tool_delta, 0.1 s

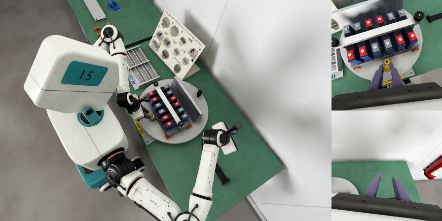R 386 813 249, 67 71 21, 31 0 -95, 42. L -46 964 429, 37 92 14, 35 0 -94, 24. Base. Camera 1096, 6 90 43, 100 -6 0

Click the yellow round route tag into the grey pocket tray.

R500500500 L498500504500500500476 B500500500
